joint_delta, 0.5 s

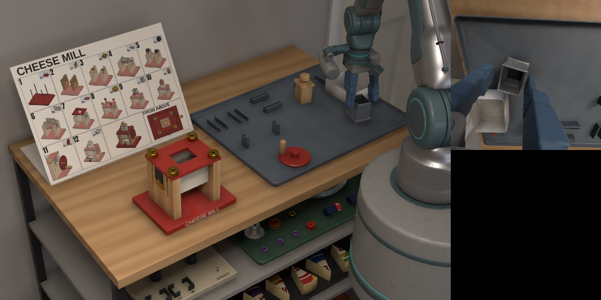R joints 23 39 114 0 27 -11, 484 -192 60, -1 0 -100, 21 98 0, 57. Torso joints 269. Base. Camera -759 1073 1165, 67 -46 -59, -56 -83 1

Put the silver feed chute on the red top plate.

R504518499500482497500 B500500500
